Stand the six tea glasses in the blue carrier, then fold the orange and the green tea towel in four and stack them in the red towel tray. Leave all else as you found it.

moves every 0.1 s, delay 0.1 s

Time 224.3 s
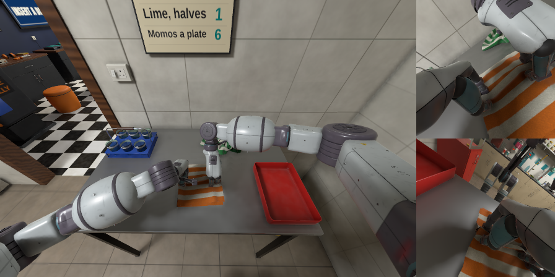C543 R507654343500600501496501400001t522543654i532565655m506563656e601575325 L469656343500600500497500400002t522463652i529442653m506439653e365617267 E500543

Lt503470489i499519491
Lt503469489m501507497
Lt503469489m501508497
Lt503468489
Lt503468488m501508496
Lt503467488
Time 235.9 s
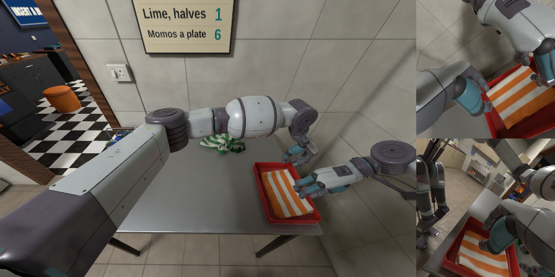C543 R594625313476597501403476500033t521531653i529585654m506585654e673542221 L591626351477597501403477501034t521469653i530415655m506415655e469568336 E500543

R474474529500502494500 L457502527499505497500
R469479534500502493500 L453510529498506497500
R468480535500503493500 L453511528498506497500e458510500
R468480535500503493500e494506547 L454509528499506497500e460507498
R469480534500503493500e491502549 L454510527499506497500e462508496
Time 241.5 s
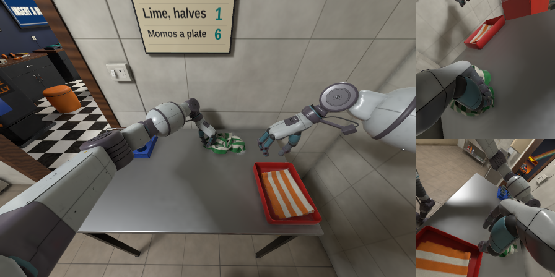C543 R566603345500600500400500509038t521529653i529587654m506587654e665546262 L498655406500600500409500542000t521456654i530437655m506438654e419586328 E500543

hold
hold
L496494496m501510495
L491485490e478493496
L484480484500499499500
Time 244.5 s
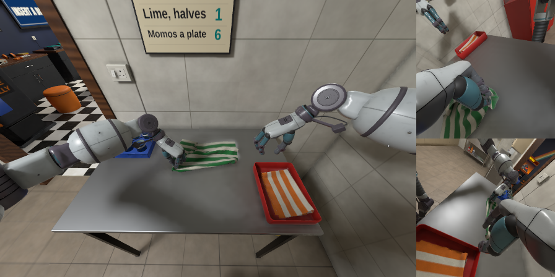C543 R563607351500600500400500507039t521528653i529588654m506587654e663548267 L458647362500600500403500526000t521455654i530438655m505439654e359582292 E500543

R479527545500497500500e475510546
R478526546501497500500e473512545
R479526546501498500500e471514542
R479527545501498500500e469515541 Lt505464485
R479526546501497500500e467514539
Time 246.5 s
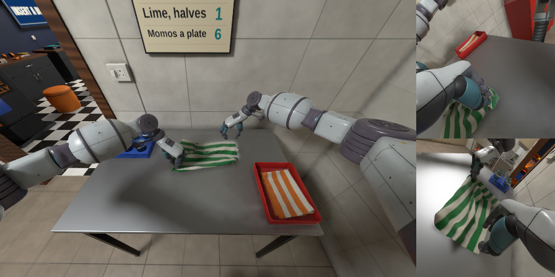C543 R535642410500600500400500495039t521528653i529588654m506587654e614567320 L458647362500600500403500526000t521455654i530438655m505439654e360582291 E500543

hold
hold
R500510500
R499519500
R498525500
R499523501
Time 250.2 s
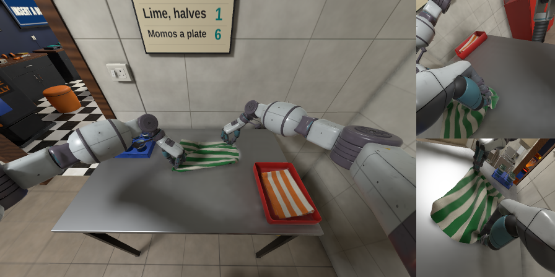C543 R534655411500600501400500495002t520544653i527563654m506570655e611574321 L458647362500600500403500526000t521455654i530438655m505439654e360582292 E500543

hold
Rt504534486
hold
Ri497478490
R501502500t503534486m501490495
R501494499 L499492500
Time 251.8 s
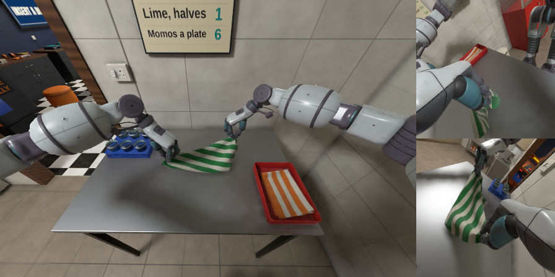C543 R534623391500600501400500501000t522545653i530563655m506564654e632556309 L454619350500600500404500529000t521455654i530438655m505439654e350570286 E500543

R499463462499503500500 L494468478
R499465461499504500500e521482479 L494470477499502500500
R499466461499504501500e520482479 L494472477499502500500
R499468459499504501500e520483478 L494472476499502499500
R499471457499504501500e519486477 L494475475499502500500
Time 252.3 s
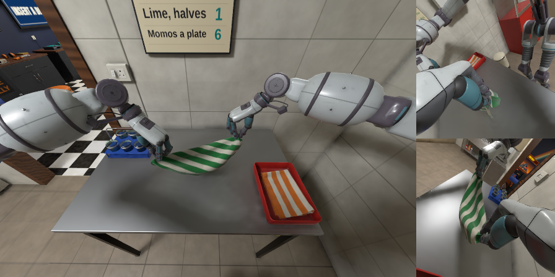C543 R534604371500600501400500508000t522545654i530563655m506564654e644547298 L452602338500600500405500532000t521455654i530438655m505439654e345563280 E500543

R499473457499504500500e517488478 L494476475500502500500
R499475459499503500500e515488479 L494478476500502500500
R499482465499503500500 L495484480499502500500
R499486475 L496488486
R500493487 L498495492
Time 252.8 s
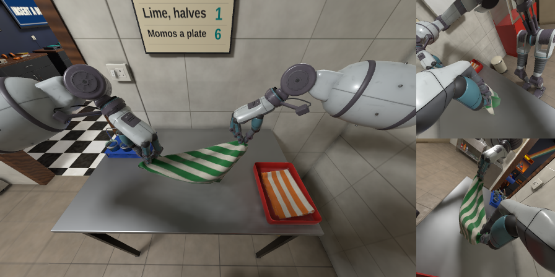C543 R533590350500600501401500515000t522545653i530563655m506564654e653541286 L449590326500600501406500535000t521455654i530438655m505439654e340557272 E500543

R500498496
hold
R500500501499501500500 L500500501
R500500500
hold
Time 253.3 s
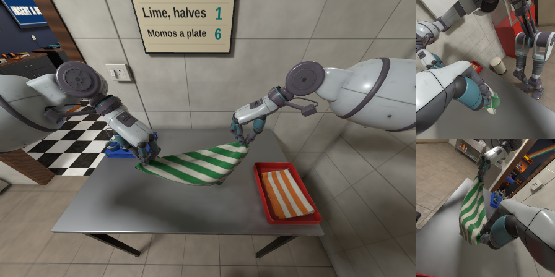C543 R533588346500600500401500516000t522545653i530564655m506564654e654540284 L448589324500600500406500535000t521455654i530438655m505439654e339557271 E500543

hold
hold
hold
R499511506500498500500 L498511506
R497521512500496500500 L497521512
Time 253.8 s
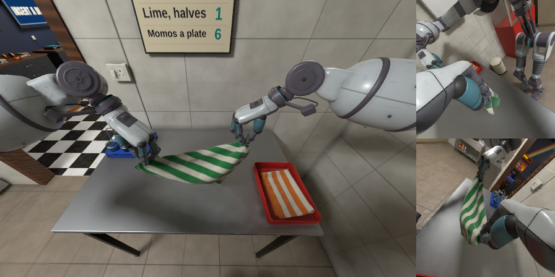C543 R533588347500600500401500516000t521546653i530563655m506564654e654540285 L448589324500600500406500535000t521455654i530438655m505439654e339557271 E500543

R496528522500496500500 L496528522e504508506
R494527531500496500500 L495527531
R494525536500496500500e483509523 L494525536
R494524537500496500500e481509524 L494524537
R494523537501496500500e481510523 L494523536
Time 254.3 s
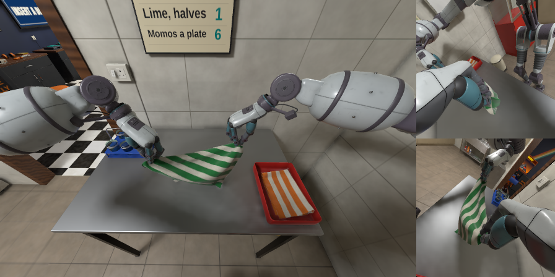C543 R531601358500600499400500509000t521546653i530563655m506564654e648546293 L446601336500600499406501535000t521455654i530438655m505439654e342561275 E500543

R494525535501495500500e480513522 L494524534
R495528533501495500500e480515521 L495528532
R495528532501496500500m500490495e479514520 L495528532
R495532529500496500500e479516519 L495531530
R495532528501495500500e478517518 L495532529
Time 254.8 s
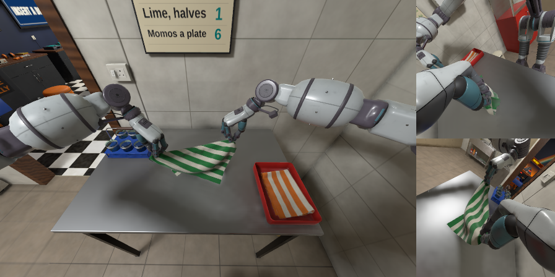C543 R528614376500600500400500501000t520547653i530563655m506564654e637552305 L443615353500600499406501535000t521455654i530438655m505439654e348568284 E500543

R495534527501495500500i498476489e477518517 L495534527
R494533527501496499500e476517517 L496533527
R495534527501496499500e475518517 L496533527
R495534527500495500500e473519517 L495535526
R495533527500495500500e472518516 L495534527
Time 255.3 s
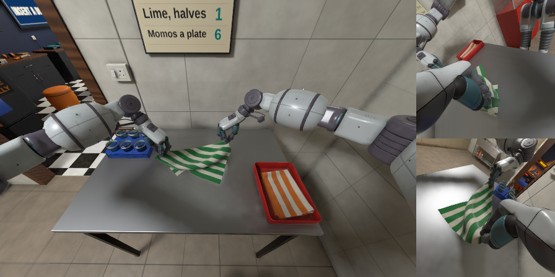C543 R525632391500600500400500492000t518548653i530561654m505564654e625562314 L440632368501600499406501535000t521455654i530438655m505439654e356575291 E500543

R495531526501496499500e471516515 L495531526
R496528521501496499500m502489494e475514512 L496526521
R497519516 L498519515
R499511508501499500500 L499510508
hold
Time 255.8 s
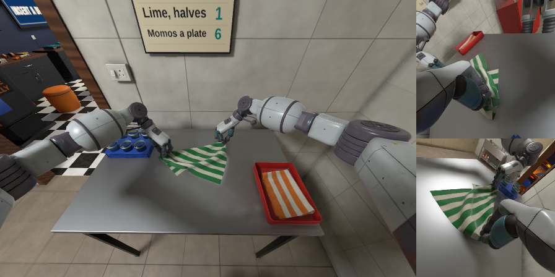C543 R523646402500600499401500485000t518548653i530561654m505564654e611570321 L438647379501600499406501535000t521455654i530438655m505439654e364581297 E500543

L500499500
hold
hold
hold
hold
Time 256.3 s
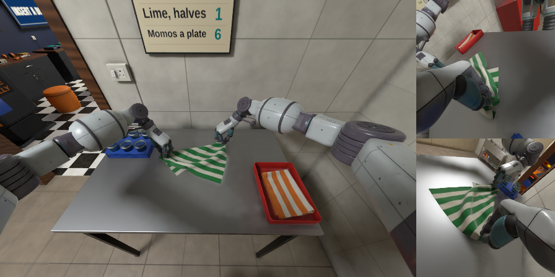C543 R523647403500600500401500485000t518548653i530561654m506564654e610570322 L438647380500600500406500535000t521455654i530438655m505439654e364581298 E500543

hold
L500498499
L500497500t504471488i498518492m501506496
L500496500t502490495i499500498m501492499
L500496500t500508499i499484500m501483501
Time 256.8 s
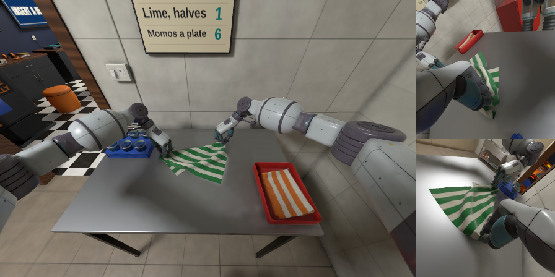C543 R523647403500600500401500485000t518548653i530561654m506564654e611570321 L438647380500600500406500535000t521455654i531437655m505439654e364581297 E500543

L500496500t500513500i499481501m501486500
L500496500t500516502i499480500m500482501
L500497500t500508501i499491500m500491500
L500495500t500498500i500502499m500499500
L500486500t500499500i500502500m500501500
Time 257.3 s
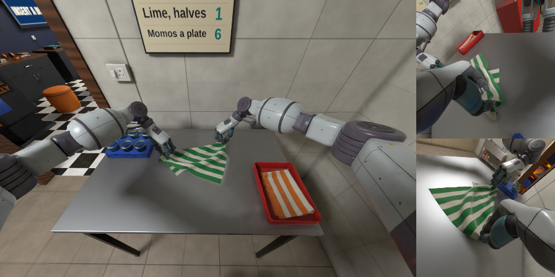C543 R523647403500600500401500485000t518548653i530561654m506564654e611570321 L438645380500600500406500535031t521468654i530416655m506417654e364580297 E500543

L502477500t500501500i501500500m500499500
L511473496t500506500i500494500m500494500e498488502
L523477489t500506500i500494500m500494500e499490503
L536488484500499500500
L545501481
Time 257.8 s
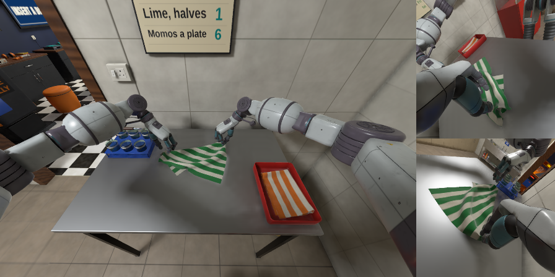C543 R523647403500600500401500485000t518548653i530561654m506564654e611570322 L442635379500600500406500535036t521470653i530414655m506414654e363576298 E500543

L549506480500498500500
L549506480e510507507
L548507479500498499500e511507508
L548507478e513509509
L548507478500498499500e515510509
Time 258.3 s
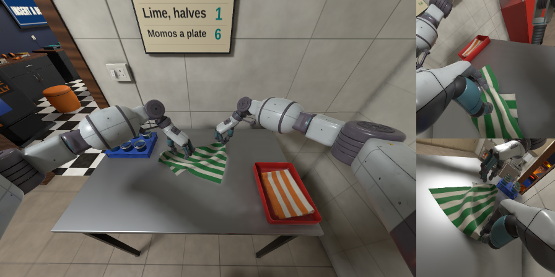C543 R523647403500600500401500485000t518548653i530561654m506564654e610570321 L467637368499600500405499532039t521472653i530412655m506412654e367580301 E500543

L549507479500498499500e517510510
L549507479e519511511
L549507479500499499500e521512512
L547506479500498499500e521511512
L543506481e521509511
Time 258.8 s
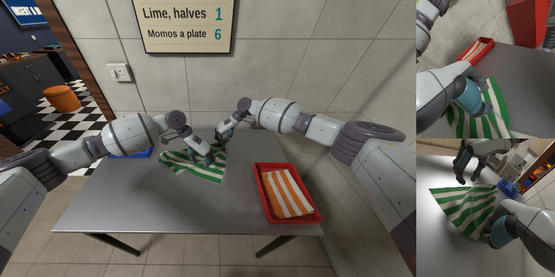C543 R523648403500600500401500485000t518548653i530561654m506564654e610570321 L492640357500600500405500530039t521472653i530412655m506412654e377585307 E500543

L535505485500499499500
L525503490
L513502494
hold
hold
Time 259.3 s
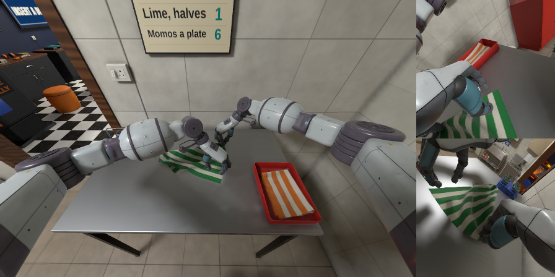C543 R523647403500600500401500485000t518548653i530561654m506564654e610570322 L508643351500600500404500528039t521472653i530412655m506412654e385589312 E500543

hold
hold
L499509500
L498518500
L498524499
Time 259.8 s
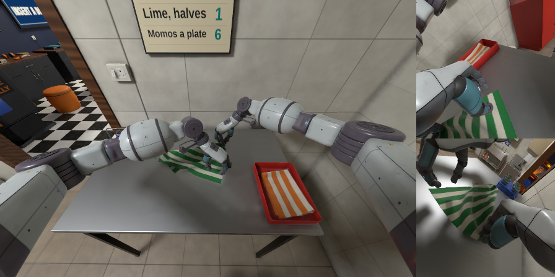C543 R523647403500600500401500485000t518548653i530561654m506564654e610570322 L508644351500600500404500528039t521472653i530412655m506412654e385589311 E500543

L498523500
L499522500
L500519500
L501511500e501501500
Le499498501
